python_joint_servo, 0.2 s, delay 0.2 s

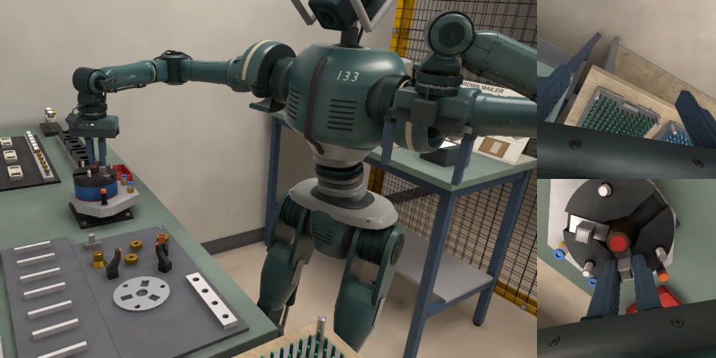R joints 53 83 -54 98 -94 90 -30, 395 -482 124, 0 0 -100, 69 -72 0, 15. L joints 131 80 -94 137 -57 109 -118, 253 291 302, 0 0 -100, 0 100 0, 110. Torso joints 468. Base. Camera 934 519 536, -72 -58 -38, -64 76 6
right.servo_j([0.931, 1.454, -0.945, 1.718, -1.639, 1.571, -0.522])
right.gripper.move(0.015)
left.servo_j([2.289, 1.396, -1.641, 2.386, -1.001, 1.899, -2.057])
left.gripper.move(0.110)
torso.move(0.468)
base.move(0.000, 0.000, 0.000)

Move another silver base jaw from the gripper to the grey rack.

right.servo_j([0.940, 1.456, -0.938, 1.721, -1.635, 1.587, -0.521])
right.gripper.move(0.000)
left.servo_j([2.290, 1.397, -1.641, 2.386, -1.001, 1.899, -2.057])
